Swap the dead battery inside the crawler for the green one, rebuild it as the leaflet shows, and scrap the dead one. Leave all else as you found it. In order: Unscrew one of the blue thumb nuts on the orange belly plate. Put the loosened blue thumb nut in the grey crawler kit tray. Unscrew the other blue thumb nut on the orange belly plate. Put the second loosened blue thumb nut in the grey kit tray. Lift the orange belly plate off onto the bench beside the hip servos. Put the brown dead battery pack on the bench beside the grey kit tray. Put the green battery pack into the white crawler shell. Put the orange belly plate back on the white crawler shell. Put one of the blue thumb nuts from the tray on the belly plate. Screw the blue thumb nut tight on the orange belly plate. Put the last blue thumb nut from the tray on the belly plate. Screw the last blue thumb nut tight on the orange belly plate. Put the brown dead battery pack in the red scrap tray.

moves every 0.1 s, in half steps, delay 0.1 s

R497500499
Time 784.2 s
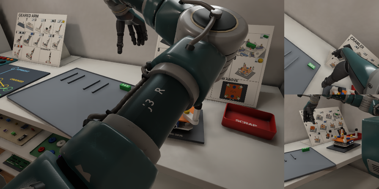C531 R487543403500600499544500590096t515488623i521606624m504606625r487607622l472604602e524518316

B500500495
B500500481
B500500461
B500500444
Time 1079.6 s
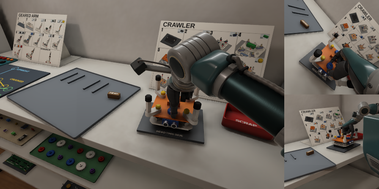C531 R521575348500600500519500598010t514528624i516564625m507543569r491540561l479540555e554537251

R496502500499620498500m500500497r499501497l500501498
R495500498499624498500e464470605
R495502498499626498500m500500497l500501499e452436601
R497500497499596498500e453426572
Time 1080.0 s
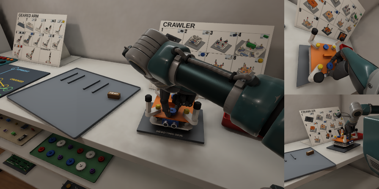C531 R521575348500600500585500553010t513528624i516564625m507543566r490541558l479541552e549531268

R497500497497550499500t505514496m500501498r500501499l500501499
hold
hold
Rt504513497i501488496m500501499r500502499
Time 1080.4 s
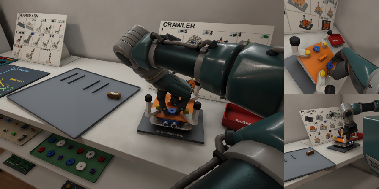C531 R521575348500600500599500512010t514528624i516564625m507544563r490542557l478542551e543522277

Rr500501499
R496500501499492498500t502506499i501494499e500486494
R496498500499480498500t500499500i501500500m500499501r500499501e502474482
R496498501500448500500i501501500e515478455
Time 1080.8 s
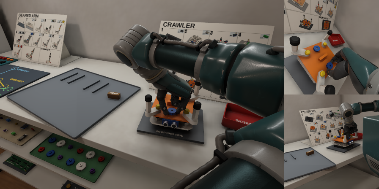C531 R521575348500600500599500514011t515528624i515564625m507545562r490543556l478542551e543521277

R497496503499410503500t499498500i500501500
R498496501498386501500t499498500i500501500
R498496501500378500500i500501500
R496496501502382499500
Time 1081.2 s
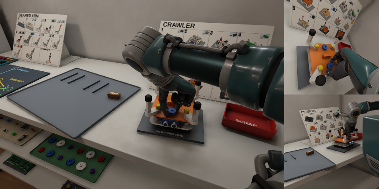C531 R521574348500600498570501571014t515526624i516567625m507544563r490542557l478542551e550522259

R497496503503392501500t500499500
R499498503501400502500i500501500m500500503r500499502l500498502
R499498503501404502500m500499505l501498503
R499498503503406501500t500499500i499502500m500500506r500499506l501498505
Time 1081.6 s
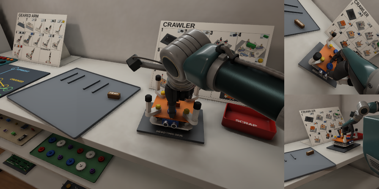C531 R521574348501600498502502600016t515525624i516567625m507544565r490541558l478541552e553530249

R498500501502404499500m499500506e504554511
R498502501500400500500m499500505l500500503e500584543
R496504500498398501500m500500502r500500502l500500503
R496504500499428503500m500500502r500500502l500500502
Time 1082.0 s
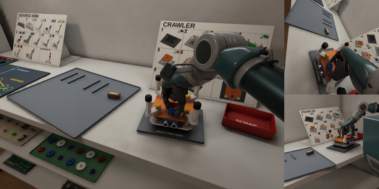C531 R521574349501600500446501584017t514524624i515570625m506543571r490540563l479539557e553539252

R496500500501468502500m500500502r500500502l500500502
Rr500500502
hold
hold
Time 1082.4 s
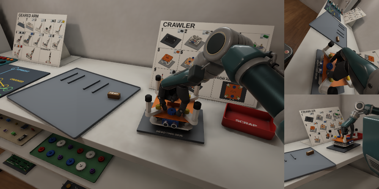C531 R521575349500600500422500563017t514524624i515570625m506543574r490540565l478539559e553544258

hold
Rt500504500i500495500
R498500501499502498500
R498500501499504498500i500495500
R497500499500508500500t501500500i500499500
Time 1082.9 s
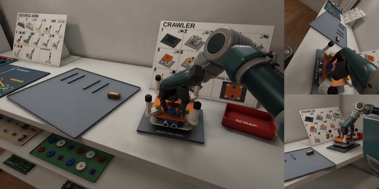C531 R521575349500600500423500563014t515526624i515567625m506543574r490540566l478539559e553544258

R497500499500514500500t501505499i501495499m500501499r500500499
R497500499500526500500t501511498i502489497m500500497r500500497l501500497
R496500501501554497500t501515496i502485495
R498500501502582499500t502514496m500500497r500500497
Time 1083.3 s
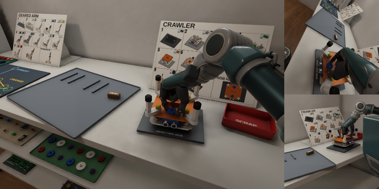C531 R521575349500600499433501574011t514528624i516564625m506543572r490540564l479539558e553543254

R497500499502596499500t503516496i502486496m500500497r500500497l501500498
R497500499500600500500i502487496m500500497l501501498
R496500500500602500500m500500497r500500497l500500498
R496500500500604500500m500500497r500500497l500500498e497486525
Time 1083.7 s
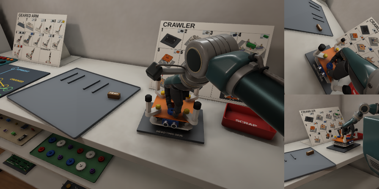C531 R521575348501600499484501599010t514528624i516563625m506543569r490540561l479540555e554539249

R496500500502608499500
R496502500500614500500i502486496m500500497r500501497l500501498
R495502498500622500500e473472595
R495502498500626500500e463452601
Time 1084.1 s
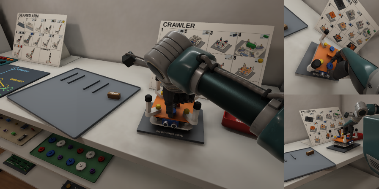C531 R521575348500600500556500583010t513529624i516564625m507543566r491540558l479540553e552535258

R495502498499624498500t505515496m500501498r499501499l500501499e450416595
R497500497497592497500e456422567
R497500497497546497500
Rt506514496m500501500r500502499
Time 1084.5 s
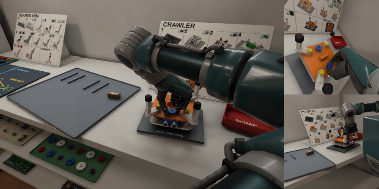C531 R521575348501600501599499514010t513529624i516564625m507544563r490542556l478541551e543521277

hold
hold
hold
hold
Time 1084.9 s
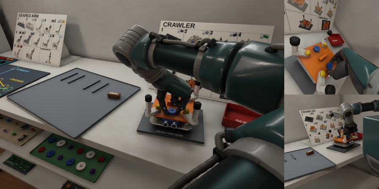C531 R521575348501600500599499512011t515529624i516564625m507545563r490543556l478541551e543521277

R496500500
hold
hold
hold
R496500500500488500500t502509497i501491497e501482487
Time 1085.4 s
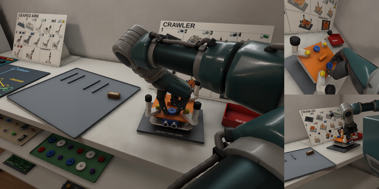C531 R521575348501600500599499512011t516529624i516564625m507545563r490543556l478541551e543521277

R498500501500468500500t500502500i500498500e505472470
R498498501498432501500t500499500i500501500
R497496503498398501500t500498500
R497496503501380502500t500498500i501501500
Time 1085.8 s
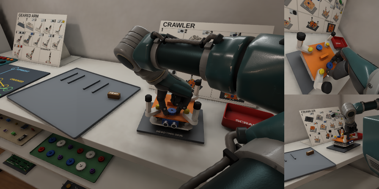C531 R521575348501600499594500535013t516528624i515566626m507545563r490543556l478541551e544518271

R497496503501380502500t500497500i501501500
R498496501500388500500i501502500
R499496503502396499500e517530435
R499498503503402501500t499499500i499502500m500499505r500498504l500499502
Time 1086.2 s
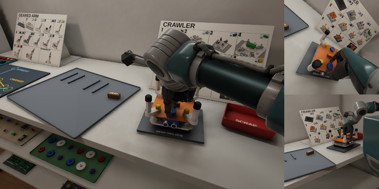C531 R521574348501600498538501593016t516525624i516568626m507545563r490543556l478541551e552525253

R498500501501406502500t499499500m500499506r500499503l500498505
R498500501501406502500m500500506r500498507l500499504
R499500503500402500500m500500506r500499504e504572531
R496502501500396500500m500500502l501500502e500590554
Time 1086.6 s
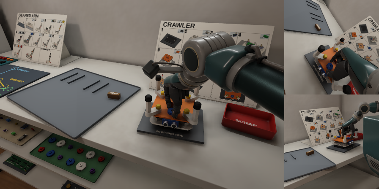C531 R521574348501600499472501596018t515524624i515570626m507544568r490542560l478540555e553531248

R496506500498408501500m500500502r500500502
R497502499501446502500m500500502r500500502l500500502
R497500497500480500500r500500502l500500502
Rr500500502
